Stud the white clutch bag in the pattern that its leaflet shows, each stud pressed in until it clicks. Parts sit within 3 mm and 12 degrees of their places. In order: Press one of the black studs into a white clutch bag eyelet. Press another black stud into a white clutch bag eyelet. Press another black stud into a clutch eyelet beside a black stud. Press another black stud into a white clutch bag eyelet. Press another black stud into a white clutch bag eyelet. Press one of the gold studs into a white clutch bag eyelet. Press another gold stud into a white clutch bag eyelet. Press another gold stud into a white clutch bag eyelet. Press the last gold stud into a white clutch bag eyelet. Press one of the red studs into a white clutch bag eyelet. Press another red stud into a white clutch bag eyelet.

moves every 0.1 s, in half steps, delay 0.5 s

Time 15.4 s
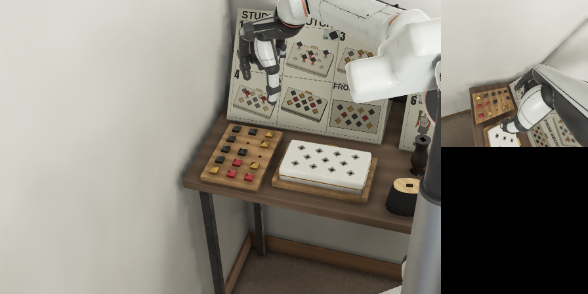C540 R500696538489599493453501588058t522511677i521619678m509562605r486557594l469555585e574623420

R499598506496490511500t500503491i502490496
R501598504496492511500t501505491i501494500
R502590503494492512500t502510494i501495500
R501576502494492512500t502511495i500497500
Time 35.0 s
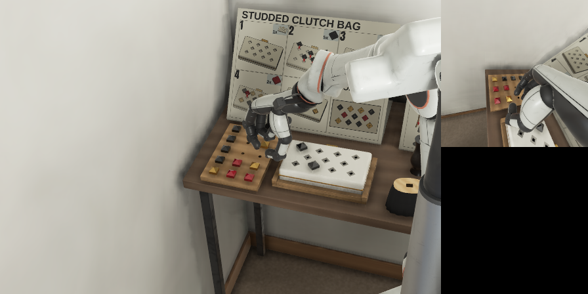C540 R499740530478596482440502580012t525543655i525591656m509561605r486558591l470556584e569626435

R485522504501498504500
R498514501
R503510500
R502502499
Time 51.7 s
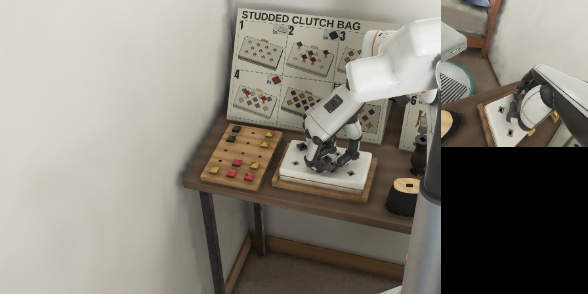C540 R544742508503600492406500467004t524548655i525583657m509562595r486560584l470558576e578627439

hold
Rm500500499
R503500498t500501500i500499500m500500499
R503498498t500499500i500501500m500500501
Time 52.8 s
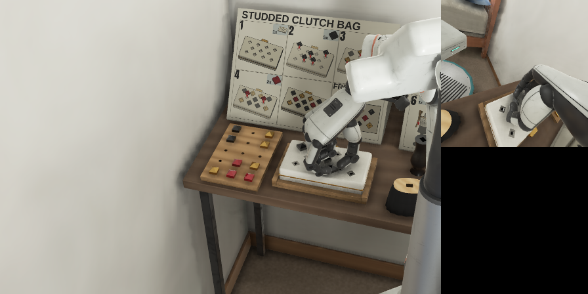C540 R544744508503600492406500467005t524547655i525584657m509562595r486560584l470558576e578628440

R428498554492536503500m500501503r500500503l500500503
R431496554495536504500
R432496553497536505500i500500499l500500502
R431498554497536505500r500500501l500500502
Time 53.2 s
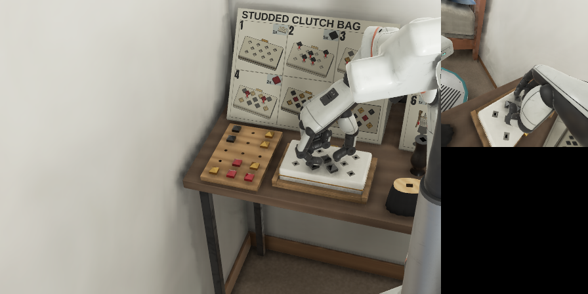C540 R539739512500599488402498481011t524543655i525589657m509561599r486558588l470556579e578628440

R429500553495536504500
R428500554495538504500
R425500553495538504500
R425500556497536505500
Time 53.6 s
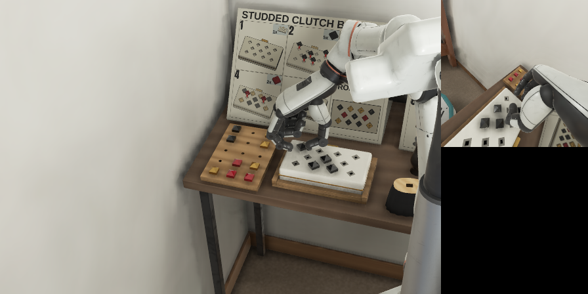C540 R521738527495598481401497511012t524543655i524591657m509562605r486557593l470555583e573632449

R426502555498536504500
R431510551497538502500
R441522541495538504500
R456532532497536505500
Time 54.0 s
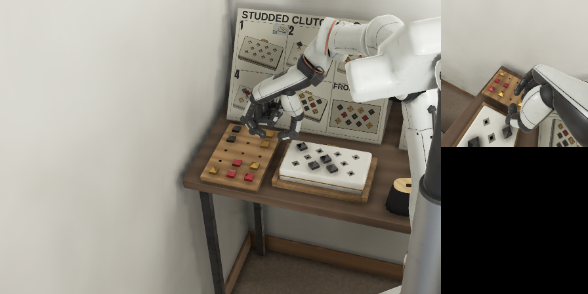C540 R505738540488596476407498538012t524543655i525591656m509562605r486557594l470555585e568636455

R475532517498530504500
R492526506500524503500
R500518500501514502500
R500510497
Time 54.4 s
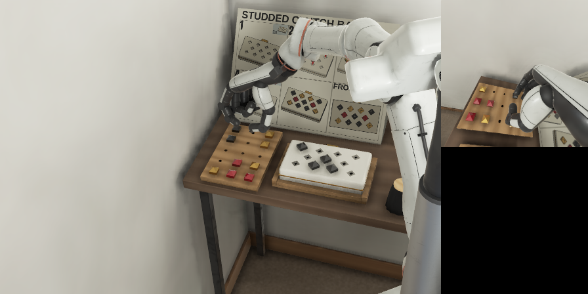C540 R489740553480595475421500561012t524543655i525591656m509562605r486557594l470555585e563641460

R499504498
hold
R502500499
hold
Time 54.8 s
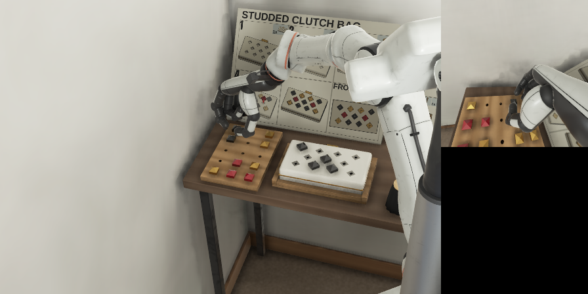C540 R484746557474594476435501576012t524543655i525591656m509562605r486557594l470555585e561641461

hold
hold
R497510505
R493520511
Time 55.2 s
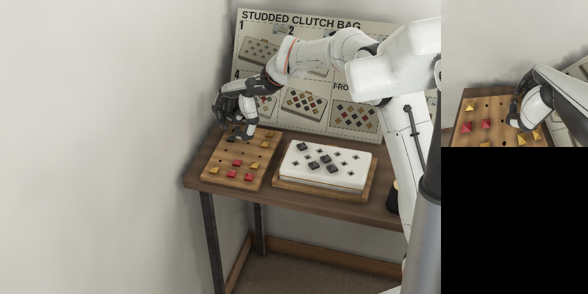C540 R484747557473594477435500576012t524543655i525591656m509562605r486557594l470555585e561641461

R495524509
R500516503
R502508499501502502500
R502504499
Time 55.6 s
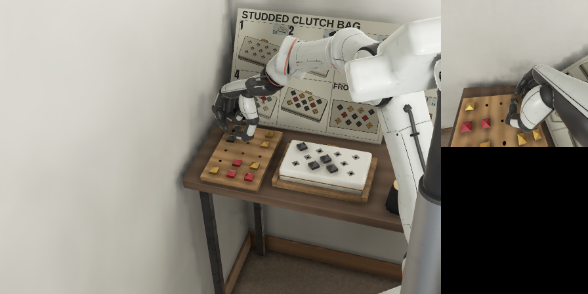C540 R484748557473594478435500576012t524543655i525591656m509562605r486557594l470555585e560642462

hold
hold
Rt500503500i500497500
Rt501505500i501495500
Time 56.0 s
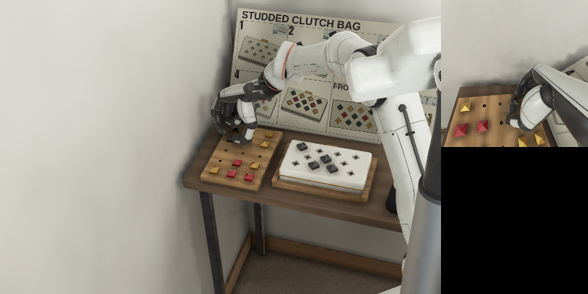C540 R483753559473594477435500576012t524543655i525591656m509562605r486557594l470555585e559644464

hold
Rt500503500i500495500
Rt500498500i500495500
Ri499500500
Rt500501499i500497499r500500499l500501499
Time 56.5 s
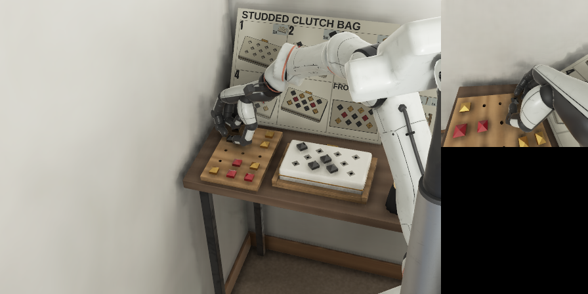C540 R483753559473594478436500577009t524545655i525589656m509562605r486557594l470555585e559644464

Rt501506498i501496498m500500496r500500496l501501497
Rt501507497i501494497l501501496
Rt500500501i500501500m499500501r500500501l500500501
Rt500502499i500498499
